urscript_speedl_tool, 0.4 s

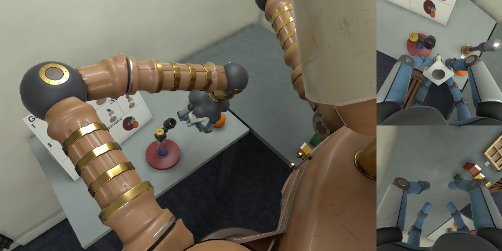R 671 705 790, 0 100 0, -86 0 -51, 70, tips 0 -45 179, 45 0 179, 0 45 179, -45 0 179. L 28 738 599, -31 90 30, -33 -40 86, 50, tips 0 34 178, 37 0 178, 0 -36 178, -33 0 178. Camera 973, 0 80 60, 100 0 0

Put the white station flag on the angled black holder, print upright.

speedl(in_tool([0.000, 0.001, -0.001, 0.00, 0.00, 0.00]), a=5) # right
rq_move(164) # right
set_thumb([0.000, 0.000, 0.000]) # right
set_index([0.000, 0.000, 0.000]) # right
set_middle([0.000, 0.000, 0.000]) # right
set_ring([0.000, 0.000, 0.000]) # right
speedl(in_tool([0.122, 0.004, -0.015, -0.33, 0.08, -0.87]), a=5) # left
rq_move(209) # left
set_thumb([0.000, 0.000, 0.000]) # left
set_index([0.000, 0.000, 0.000]) # left
set_middle([0.000, 0.000, 0.000]) # left
set_ring([0.000, 0.000, 0.000]) # left
